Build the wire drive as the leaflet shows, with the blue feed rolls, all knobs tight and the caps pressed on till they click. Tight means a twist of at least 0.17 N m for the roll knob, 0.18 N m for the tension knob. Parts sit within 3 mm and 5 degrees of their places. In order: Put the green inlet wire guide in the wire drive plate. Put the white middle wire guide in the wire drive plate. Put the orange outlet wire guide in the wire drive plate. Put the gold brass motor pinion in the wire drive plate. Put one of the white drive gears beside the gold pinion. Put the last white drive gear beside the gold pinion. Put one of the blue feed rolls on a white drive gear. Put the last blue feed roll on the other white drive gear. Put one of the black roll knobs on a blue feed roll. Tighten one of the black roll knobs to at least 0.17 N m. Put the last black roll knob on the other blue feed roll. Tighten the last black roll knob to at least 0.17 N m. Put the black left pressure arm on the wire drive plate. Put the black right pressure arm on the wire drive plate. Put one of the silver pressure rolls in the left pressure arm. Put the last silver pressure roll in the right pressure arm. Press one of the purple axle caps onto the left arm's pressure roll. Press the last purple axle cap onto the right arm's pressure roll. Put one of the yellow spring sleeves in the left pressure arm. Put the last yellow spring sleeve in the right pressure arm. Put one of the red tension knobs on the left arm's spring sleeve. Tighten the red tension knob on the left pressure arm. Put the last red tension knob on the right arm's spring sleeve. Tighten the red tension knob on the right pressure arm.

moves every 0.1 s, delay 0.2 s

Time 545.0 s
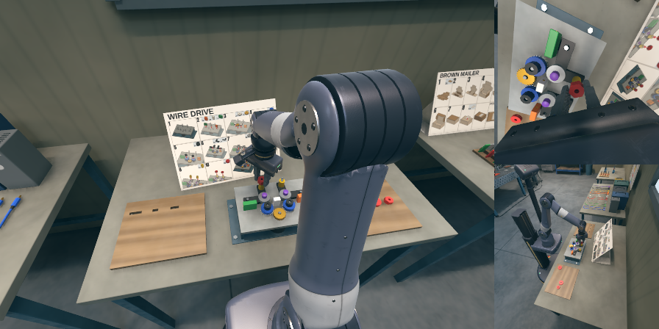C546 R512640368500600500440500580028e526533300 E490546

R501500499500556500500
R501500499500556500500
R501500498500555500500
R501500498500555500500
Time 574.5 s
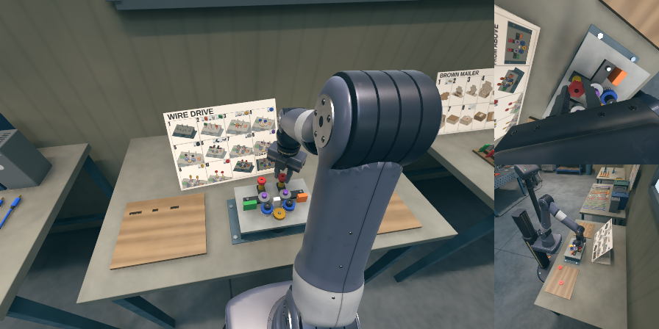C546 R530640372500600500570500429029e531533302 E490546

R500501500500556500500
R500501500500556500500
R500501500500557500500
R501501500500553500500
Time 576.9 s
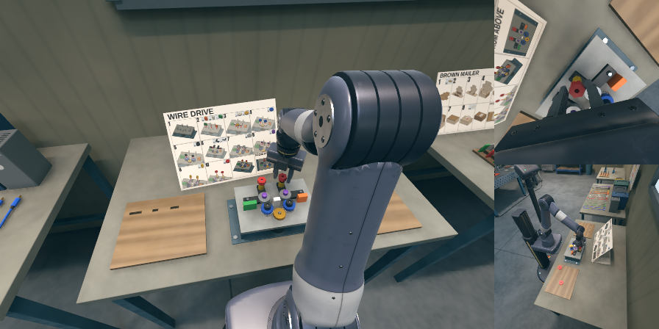C546 R530640372500600500597500477036e531533302 E490546

R500499499500444500500
R500500499500444500500
R500500499500445500500
R501499500500445500500
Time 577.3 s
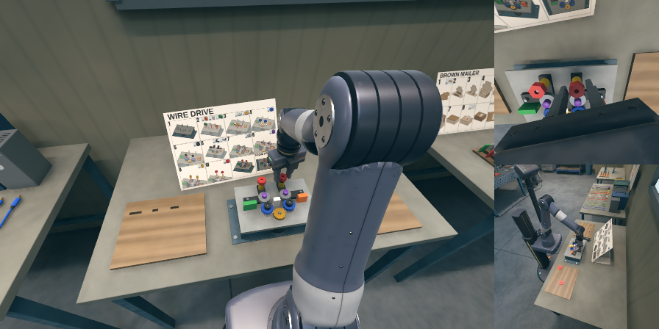C546 R529640372500600500582500558036e531533302 E490546

R501499500500444500500
R501500499500444500500
R500500499500445500500
R500499499500445500500
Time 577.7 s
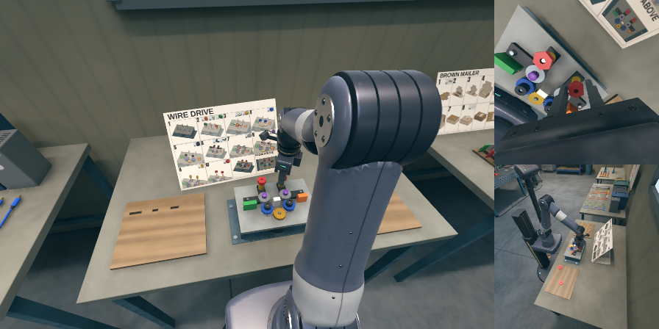C546 R530640372500600500512500599036e531533302 E490546

R500499500500444500500
R501500500501444500500
R501500499501444500500
R501499499500445500500
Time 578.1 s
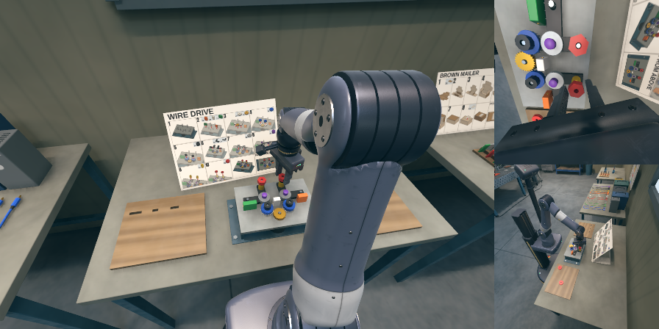C546 R530640372500600500434500575036e531533302 E490546

R500499499500458500500
R500500499500480500500
R500500499500494500500
hold
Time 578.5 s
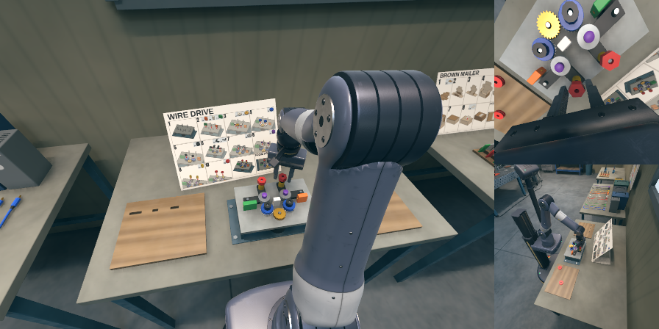C546 R530640371500600500403500525036e531533302 E490546

R501499500500501500464
hold
hold
hold
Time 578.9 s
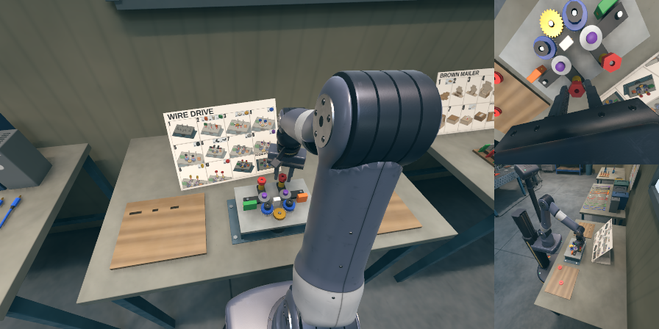C546 R530640371500600500403500525029e531533302 E490546

R500500499500512500500
R500500500500534500500
R500500500500550500500
R500500500500556500500
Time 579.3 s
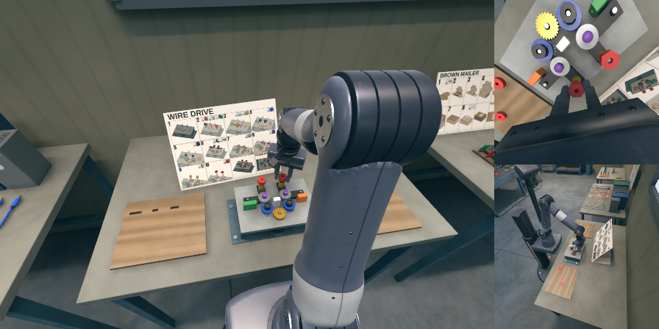C546 R530640371500600500412500547029e531533302 E490546

R500500500500556500500
R500500499500555500500
R500500499500555500500
R501500499500556500500
